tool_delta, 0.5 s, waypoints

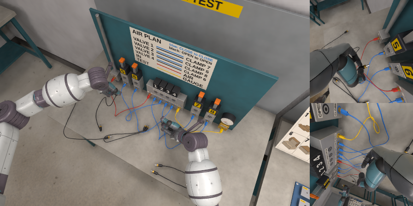R 2 974 413, -76 3 64, 2 100 -2, 8, tips 24 38 133, 26 79 136, 9 54 93. L -250 986 583, 55 83 -1, 79 -53 -30, 0, tips 24 -43 133, 27 -70 136, 9 -56 78. Base. Camera 1949, -3 88 47, 100 3 0

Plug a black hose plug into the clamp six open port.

R500500500500500500501t500499500i500500500m500500499 L547529563492498512500t500492496i501507495m500500500 B500500500
